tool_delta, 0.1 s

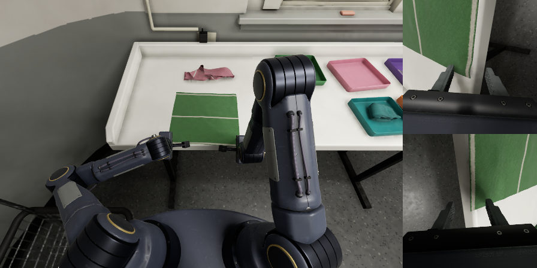R 165 743 426, 0 82 57, 0 -57 82, 58. L -144 744 444, 0 82 57, -1 57 -82, 58. Base. Head 0 56. Camera 749, 0 83 56, 100 0 0

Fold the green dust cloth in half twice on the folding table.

R500496506 L500503505 B500500500 E500500
